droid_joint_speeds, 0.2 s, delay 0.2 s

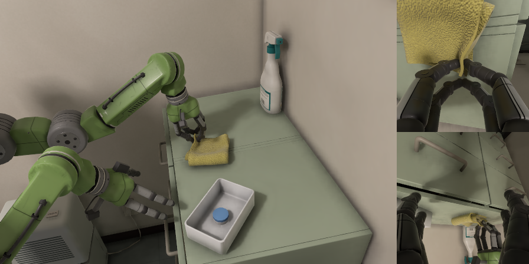R joints -34 -34 70 86 149 99 60, 473 66 0, 53 35 -77, -55 84 0, 126, tips 18 -74 147, 18 74 147, -18 74 147, -18 -74 147. L joints 5 14 54 51 47 -138 38, 622 273 1, 19 12 -97, -98 14 -17, 0, tips 19 6 147, 18 -10 148, -18 -5 147, -18 4 147. Torso joints 601. Camera 583 -473 556, 6 80 -59, 98 -15 -11

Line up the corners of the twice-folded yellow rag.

[0.00, 0.00, 0.00, 0.00, 0.00, 0.00, 0.00, 0.00, 0.000, 0.000, 0.000, 0.000, 0.000, 0.000, 0.000, 0.000, 0.000, 0.000, 0.000, 0.000, 0.00, 0.00, 0.00, 0.00, 0.00, 0.00, 0.00, 0.86, -0.001, 0.023, 0.000, 0.000, -0.019, 0.000, 0.000, -0.012, -0.002, 0.000, 0.013, 0.003, 0.000]
